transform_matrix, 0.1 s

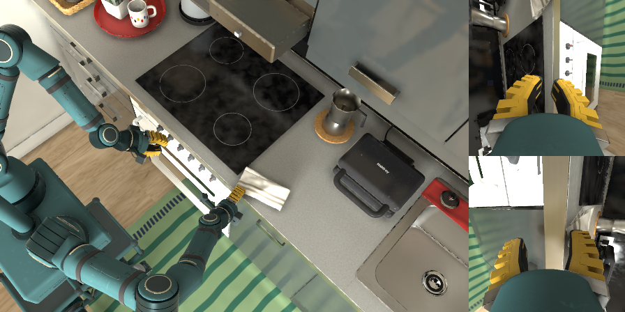R 565 -389 878, 79 18 -59, 57 13 81, 62. L 478 -119 1028, 67 -38 -64, -64 16 -75, 18. Camera 170 -710 2226, 34 30 -89, 71 -71 3
right matrix: -0.223 0.571 0.790 0.565 0.975 0.133 0.180 -0.389 -0.002 0.810 -0.586 0.878; gripper: 0.062
left matrix: -0.392 -0.636 0.665 0.478 -0.911 0.165 -0.379 -0.119 0.131 -0.754 -0.643 1.028; gripper: 0.018

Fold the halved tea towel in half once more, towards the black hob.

right matrix: -0.223 0.572 0.790 0.564 0.975 0.132 0.179 -0.391 -0.002 0.810 -0.587 0.878; gripper: 0.060
left matrix: -0.392 -0.636 0.665 0.478 -0.911 0.165 -0.379 -0.119 0.131 -0.754 -0.644 1.027; gripper: 0.016
